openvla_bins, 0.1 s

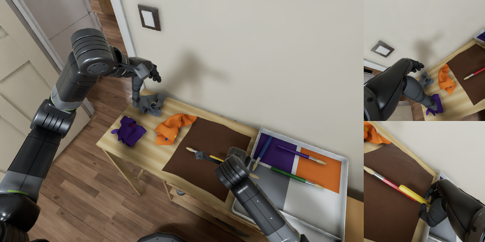R 180 170 749, 5 59 81, 47 -73 50, 3, tips 18 33 106, 18 58 108, 7 44 64, -10 42 57, -21 41 52. L -106 -92 602, 5 58 81, -47 73 -50, 96, tips 15 12 123, 21 -106 124, 4 -106 125, -13 -107 122, -28 -104 102. Base. Camera 1613, -5 -58 -81

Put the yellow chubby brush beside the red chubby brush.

116 126 130 128 128 128 1 128 128 128 128 128 128 128 128 128 128 128 128 128 128 128 128 128 128 128 128 128 255 128 128 128 128 128 128 128 128 128 128 128 128 128 128 128 128 128 128
